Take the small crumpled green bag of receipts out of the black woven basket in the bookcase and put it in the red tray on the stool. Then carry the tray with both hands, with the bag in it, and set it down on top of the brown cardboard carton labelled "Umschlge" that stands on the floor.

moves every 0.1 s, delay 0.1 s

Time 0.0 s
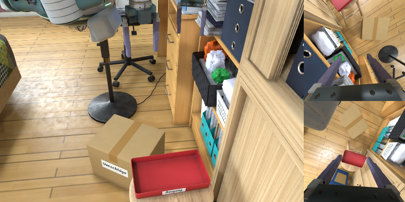C538 R492595428501600501592499540080e451545391 L538603485502600496406503534080e519557538

hold
L501505496497499499500
L502513489493497498500
L503523483488495497500
L505529479483494497500
L505531478481493498500
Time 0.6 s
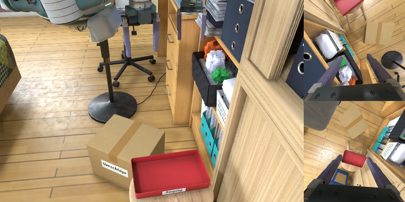C538 R492595428501600501592499540080e451545391 L539611479505598482404510528080e517557542

L505531478480492500500
L505531479480491502500
L505530482480491503500
L505529485481491503500
L505528487482491504500
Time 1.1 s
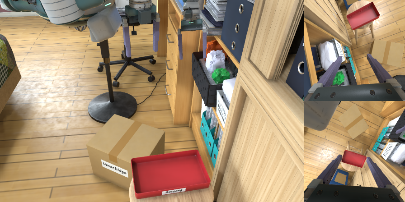C538 R492595428501600501592499540080e451545391 L541625470507589456402513512080e514558546

L505527490482490505500
L505526494482489505500
L505523500483487504500
L506522506485486504500
L507517511488486502500
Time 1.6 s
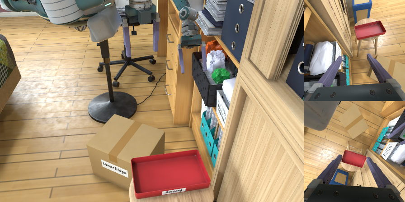C538 R492595428501600501592499540080e451545391 L543638468511572431401504488080e511563547

L507513515491486500500
L506510517493486499500
L506509519495485499500
L506508521496484498500
L507506523496483498500
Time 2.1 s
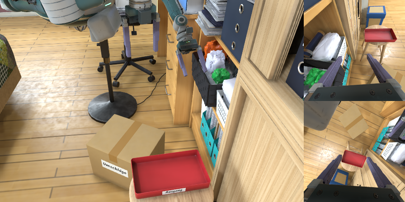C538 R492595428501600501592499540080e451545391 L547643476530563428407502464080e504569552

L508506523497481498500
L510505521497479497500
L510504517497479497500
L510504515497479497500
L510504514497479498500
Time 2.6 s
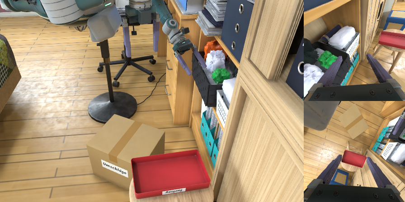C538 R492595428501600501592499540080e451545391 L551646486555558439424503435080e492576556

L510504513497479498500
L510503511498480498500
L511502509498480497500e492516492
L511502508498479497500e493518490
L511502508498479498500e491521487
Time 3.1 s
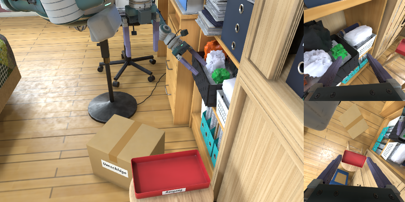C538 R492595428501600501592499540080e451545391 L556647491575553460452503413080e487584553

L510502507499479498500e490523485
L510502506499480498500
L510502505499479498500
L510501505498479498500e487526473
L509501505499479498500e489526470
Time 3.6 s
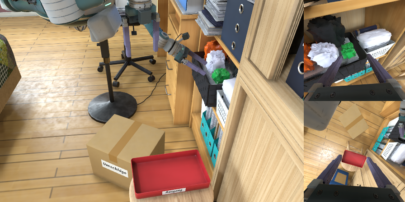C538 R492595428501600501592499540080e451545391 L561648494586550488485501401080e482596544

L508502504499481498500e493522470
L507501503500483498500e498517472
L506500502499488498500
L503500501499494499500
hold
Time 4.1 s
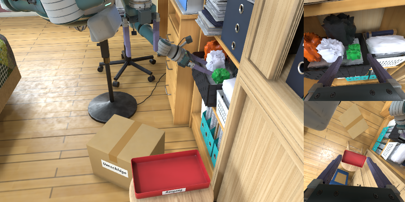C538 R492595428501600501592499540080e451545391 L564648495588547508509500400080e480603533

hold
hold
L510506501
L522513503
L533518504
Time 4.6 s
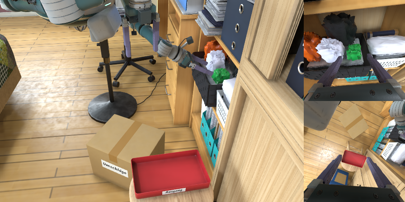C538 R492595428501600501592499540080e451545391 L568651496588547508509500400080e482603531

L536520504500499500500
L533519503
L527516503
L520512502
L515509502
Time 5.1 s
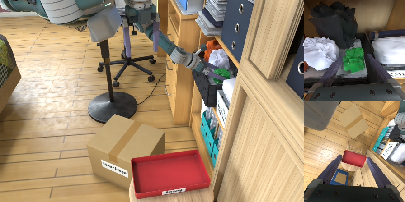C538 R492595428501600501592499540080e451545391 L583659497588547509510500401080e491603521

L508505501
L503502500
hold
L500500500500500500468
hold
hold
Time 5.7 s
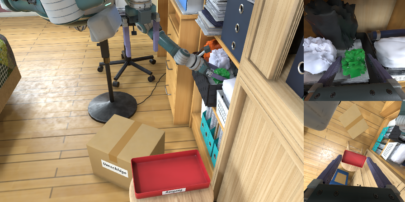C538 R492595428501600501592499540080e451545391 L585660498588547509510500401079e493603519

hold
hold
hold
hold
hold
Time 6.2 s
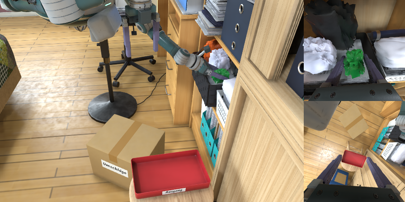C538 R492595428501600501592499540080e451545391 L585660498588547509510500401053e493603519

hold
hold
hold
R501508500502501499500 L499497500
R503518499505503497500 L498492500500501499500
R504531498510505496500 L496486499
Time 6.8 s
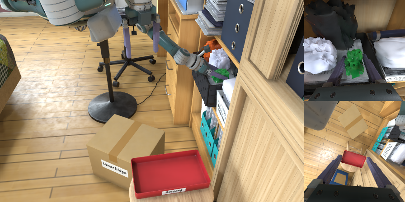C538 R493598428502600504592496538080e449547390 L585659498588547509510500400051e493603520

R505540498513507495460 L493483499501502498500
R504546497515509495460 L488482498501504498500
R503547495517510496460 L483483497500506498500e489496524
R501547494518511497500 L478486496500507498500e487495526
R500545493518511498460 L473489495500508498500e485494526
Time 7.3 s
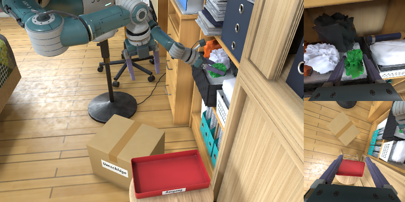C538 R494619426511595529596482521064e439564383 L578651496590544502503500400051e488601530

R497542492516512499465 L468493494500510499500
R496539491516513500500 L464496493500512500500
R494536491516513501500 L462501491500514500500
R493534489516513501500 L462503489500516500500
R491532487515514501500 L463506487500517500500
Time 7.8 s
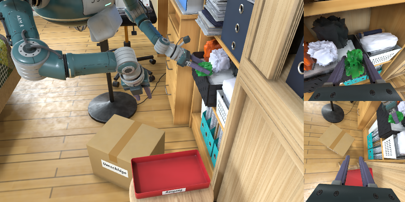C538 R492638422519584551598480495029e427577382 L560650493588544484482500402051e478597542

R489530486514515501500 L465508485500518500500
R488527486513515501500 L468512483500520500500
R487524485512515501500 L470514482500521500500e494494508
R487521486512515500500 L472516481500521500500e497496505
R487518485511515500500 L474516480500521500500
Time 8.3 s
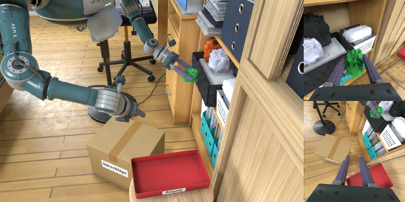C538 R486651415533571562593486467029e416586384 L545655485578544456451501413051e474594547

R486516485509515500500 L475517478501521501500
R485514484508515499500 L477517475501521501500
R484512484508516498500 L477516469502521501500
R484511483507516498500 L476515464502521501500
R482509482507517498500 L475513456502521501500
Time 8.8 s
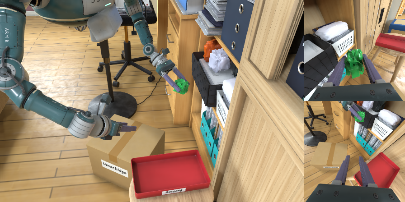C538 R479658408550561561581492442029e405590387 L533663471558546433424501435051e480595545

R481508481506517497500 L475512451502521501500
R481507480505517497500 L475510446502520501500
R481506480504517497500 L475509444503519501500
R482504482503517497500 L476507443503518501500
R482502483503516497500 L477506444503517501500
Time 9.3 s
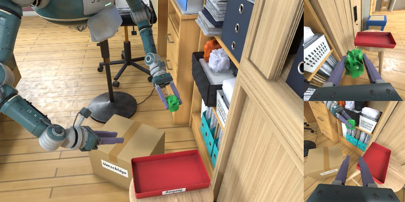C538 R469661398569553549561494421029e392592390 L520668445533549419407502464051e488601532

R484501485502513497500 L481504450503515501500
R488501488501510498500 L485502459502511500500
R493501493500506499500 L492501477501506500500
R498500498 L496500491
L499500500
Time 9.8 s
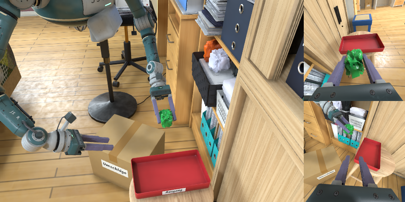C538 R464662393577551539548494412029e386592393 L514670429519552417402503479051e491603520

hold
R500500500
hold
hold
Re497501498 Le494506503
R500499500e495502496 Le490511506
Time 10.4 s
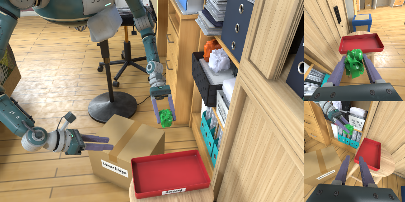C538 R464661394577550539548494412029e386592392 L514670429519552417402503479051e491604521

Re493503495 Le486514507
Re492503495 L500499500e485515506
Re492504495 Le484517506
Re491505494 Le484519506
Re491505494 L500499500e485520505
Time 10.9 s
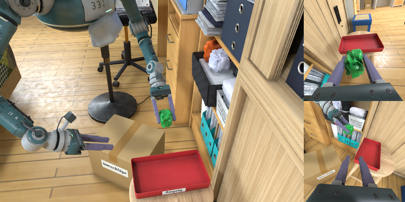C538 R464661394577551539548494412029e382593390 L514670429519552417402503479051e483612524

Re491505493 Le487521505
Re491506493 Le488522505
Re491506493 Le490523504
Re492506493 Le491523503
Re493506493 Le493523503
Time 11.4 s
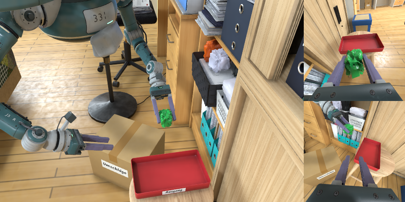C538 R464661393577551539548494412029e378596387 L514669429519552417402503479051e478623526

Re493506494 Le494523502
Re493506494 Le495523502
Re494505494 Le496523501
Re495505495 Le498523501
Re495505495 Le499523500
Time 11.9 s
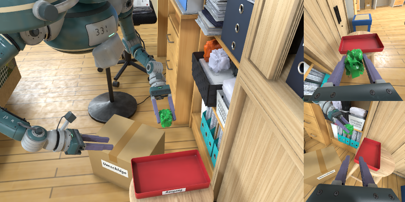C538 R464661393577551538548494412029e374599384 L514669429519552417402503479051e475634527

Re495505496 Le500523500
Re496505496 Le500523499
Re497505497 L500500500e501523499
R501500500e497505497 Le502524498
Re497504497 Le504524498
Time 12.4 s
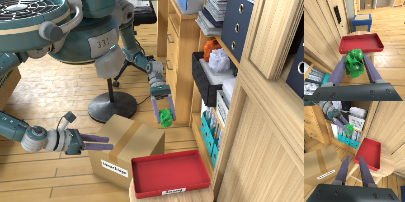C538 R464661393577551538548494412029e372601382 L514669429519552417402503479051e475645527

Re498504498 Le505522497
Re498503499 Le504518497
Re499503499 Le503514497
R500501500e499502500 L500501500e503512497
Le503510498
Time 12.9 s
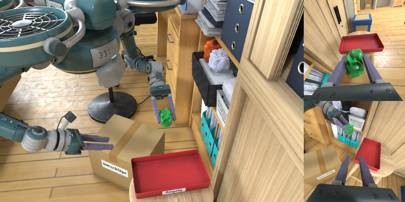C538 R464661393577551539548494412029e372602381 L514669429519552417402503479051e477654526

R500501500
hold
hold
hold
R500502496500502501500 L500505486500502500500e497508481
R500502490499504503500 L500508471500503500500e493512462
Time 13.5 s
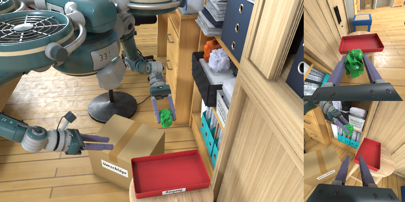C538 R464661393577551539548494412029e372602381 L514670429519552417402503479051e477656524

R501503483498506505500 L499510454500504500500e490512445
R503503477498507507500 L498510446501505501500e494504441
R507506474499508508500 L497509442501505501500
R513508470498509508500 L497508442501503501500
R520511464498511508500 L497507443502501501500
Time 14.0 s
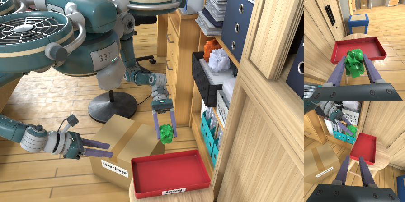C538 R466663384575559529539496408029e373606381 L513674405512553416401502487051e476658497

R527513459498512508500 L496508446502500501500
R532515458499511507500 L497516455502500501500
R534515461499510506500 L498526467
R529513470499508504500 L500528480501499501500
R522510479499505503500 L501525489
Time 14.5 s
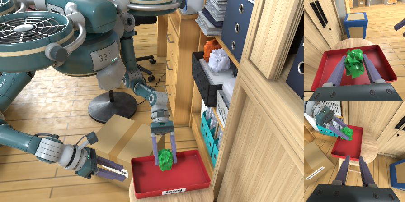C538 R480670365572568515523498403029e388623378 L511682383510555417401500488051e478652480

R515507486499503501500 L501520495e508497497
R511505490500503501500 L501515497500500500523e509499500
L501509499e506499501
R502501498
hold
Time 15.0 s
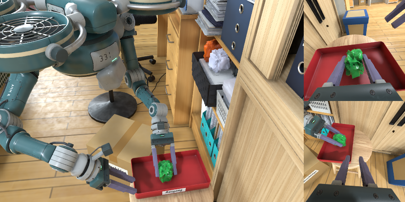C538 R486672359571569512518498402029e394625378 L512689380511555417401500487051e481651479

hold
R500500500
hold
hold
L500498502
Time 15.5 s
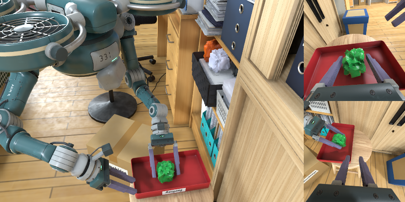C538 R486672359571569512518498402029e394625378 L512690380511556418401500487074e481651479

R502501501500500499500 L500487509
R505502503 L502475518501500500500
R508505505501500498500 L509466526502500500500
R510508507501501497500 L521465532503499500460
R510510507 L536475531505499501460e524499513
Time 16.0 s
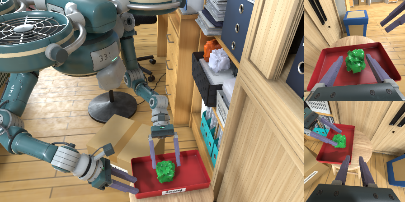C538 R488673361572568512518498402029e396627378 L514680388511557419401500487074e481654485

R508510506501501498500 L549488528506498501460e534492508
R507509504 L557499524506498501460e537487505
R506509503501500498500 L557506521505498501468e534485502
R506511503501500498500 L547513517504498501500e527487501
R505512503 L534517513504498500500
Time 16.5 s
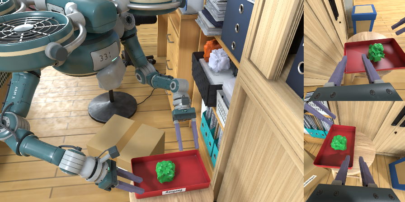C538 R492678363575565512517499401029e398631380 L538677400512564424401500484038e497648488

R503508502 L518513507502499500500
hold
R499501500 L501501500
hold
hold
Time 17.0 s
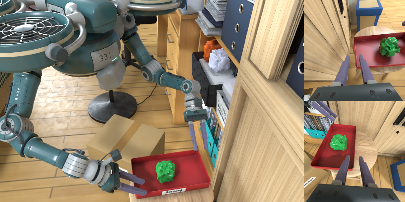C538 R493681364575565513517500401029e399632381 L544681403512566426401500483029e499647488

R505508501 L500509494
R510517501 L501517488
R512523502500501500500 L501523486
R511522501 L502522488
R507518501 L501518492
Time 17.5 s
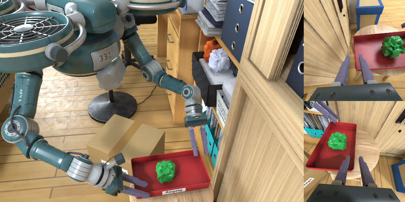C538 R496687364575564512516500401029e404636383 L545688399512566426401500483029e499644483

R505514501 L500513495
R502507500500500500500 L500507498
hold
hold
R500500500500500500471 L500500500500500500471
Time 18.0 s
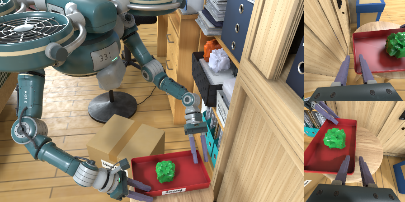C538 R498692365576564512516500401029e407637384 L545692397513566426401500483029e500643481

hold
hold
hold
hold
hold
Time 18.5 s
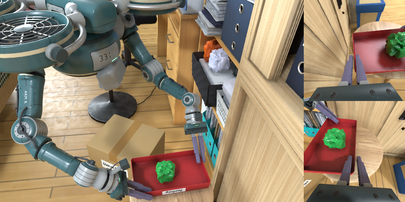C538 R498692365576564512516500401007e407637384 L545692397512566426401500483003e500643481

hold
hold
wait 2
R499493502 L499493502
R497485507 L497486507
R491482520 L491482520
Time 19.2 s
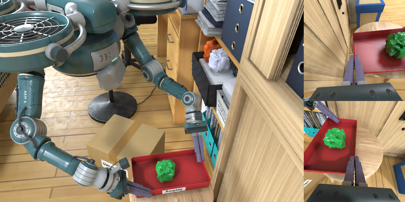C538 R498689366575564512516500401003e405636383 L545689398512566426401500484002e499644483

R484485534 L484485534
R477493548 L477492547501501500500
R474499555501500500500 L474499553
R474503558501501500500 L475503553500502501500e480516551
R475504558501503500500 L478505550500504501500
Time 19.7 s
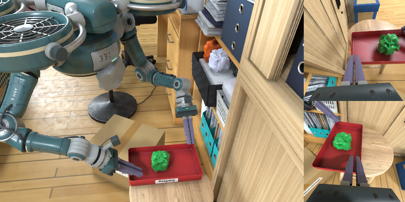C538 R487686387575565511515499401007e388634384 L535686419512566426401500484003e490655503

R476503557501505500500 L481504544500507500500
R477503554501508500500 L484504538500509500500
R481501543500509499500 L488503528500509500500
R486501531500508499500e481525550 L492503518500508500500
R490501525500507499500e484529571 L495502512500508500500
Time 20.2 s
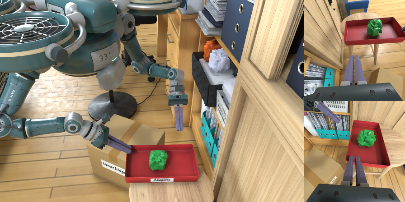C538 R477687411577564503503500400000e376643402 L528687436503566425400500497000e487655519

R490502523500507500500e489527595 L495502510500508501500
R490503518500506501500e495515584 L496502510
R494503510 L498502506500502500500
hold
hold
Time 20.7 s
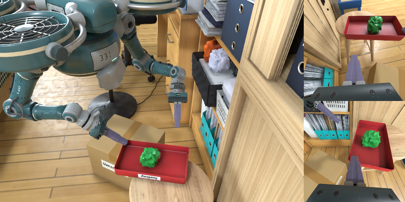C538 R474688418577564497496500400000e374650431 L526688440497566425400500504000e488654522

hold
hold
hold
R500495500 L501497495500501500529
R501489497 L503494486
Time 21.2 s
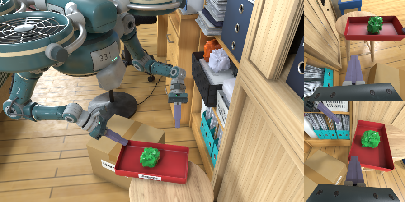C538 R474687418576564497496500400000e374650430 L526688439497566425400500505000e488654521

R502483491500501499500 L506489475500503500500
R503481483500502499529 L508486465500504500500
R502485468500504498500 L510485456500505500500
R501491454499505497500 L511487451500505500500
R500498445499506496500 L511491451500505500500
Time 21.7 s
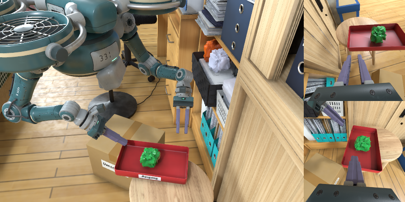C538 R475680409578563494492501400002e375651426 L530683424492566425401500510025e495653510

R499501444499506496500 L509495454499505500500
R499504451500506497500 L508499463
R500504461500505498500 L506501473500502499500
R500503478499503498500 L504502486500501499500
R500501491499502499500 L502501495
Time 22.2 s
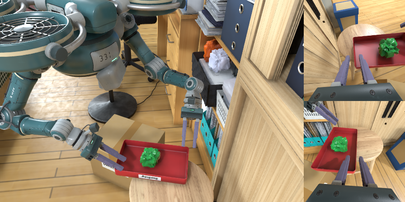C538 R475681385580558487483500401029e375648413 L534681404487566426401500517029e503644490

R499501500 L500501500500500500500
L500500501
hold
hold
R506508500 L499509496
